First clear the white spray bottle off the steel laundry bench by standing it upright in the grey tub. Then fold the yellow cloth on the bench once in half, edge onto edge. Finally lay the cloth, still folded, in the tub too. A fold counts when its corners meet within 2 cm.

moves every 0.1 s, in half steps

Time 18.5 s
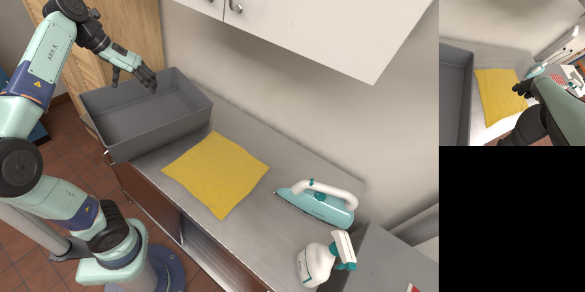C549 R443612405500600500600500509096t515488623i521606624m504606625r487607622l472604602e412589309

Rt500501500i500499500m500499500r500499500l500499500
R512502491t500512501i500488501m500488500r500488500l500491505
R533502476t500511501i500487501l500492504
R563506452500502500500t500515501i500487501m500488500r500489500
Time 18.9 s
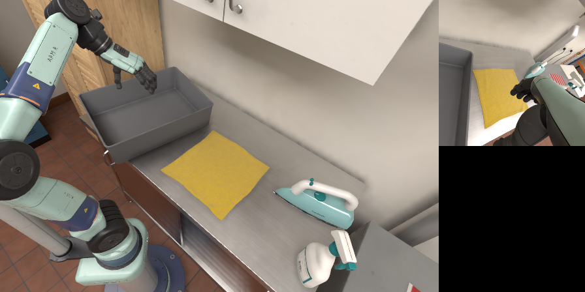C549 R446612404500600500600500509081t515498624i521594625m504596625r488596622l472596607e411589308

R591506431500504500500t500508500i500499500m500494500r500494500l501492503
R610508417t500509501i500496500m500498500r500493500
R621510410500504500500t500504500i500497500m500495500r500495500l500496501
R622510408500504500500m500495500r500496500
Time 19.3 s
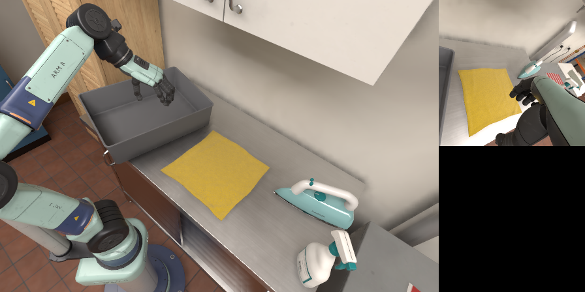C549 R462614392499600500600501507067t515507625i521589626m504590625r488589622l473586610e403592302

R622510408500506498500i500497500m500495500r500498500
R624510405500506498500t500508500i500495500m500498500
R624510405t501520498i500490499m500496499l499504499
R624512405500504500500t500504500i500499500m500498500
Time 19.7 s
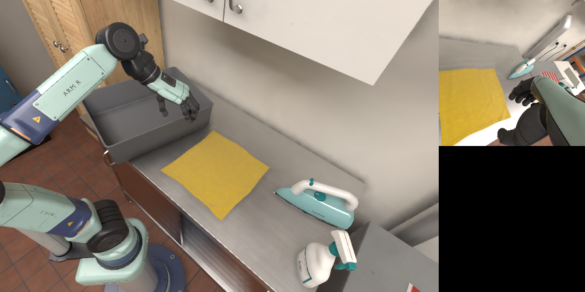C549 R481615377499600500600501505049t516519624i521581625m504585625r488587622l473586610e399593301

R624510407500504498500t500493500i500503500m500500501l499502499
R624510407500506498500m500502500l499502499
R624510407500506498500m500501500
R624510407l499504499
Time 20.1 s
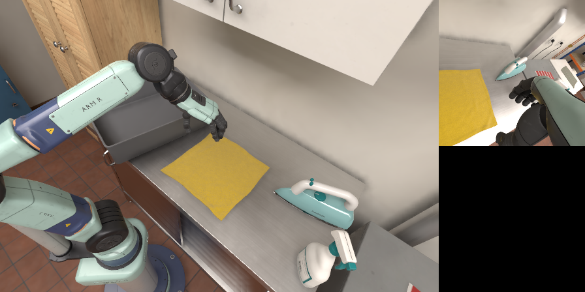C549 R501617363499600500600501502063t515508625i521586626m504586625r488587622l473586610e400592303

R624510405500506498500
R624510407t500499500l499504499
R624508405500506498500
R624508407
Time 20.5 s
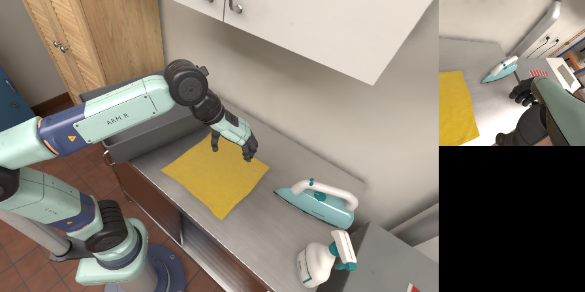C549 R520618349499600500600501500063t515507625i521586626m504586625r488587622l472590609e406590308

R624508405500504498500l501500500
R624510405500504498500
R624508405500506498500
R624508407
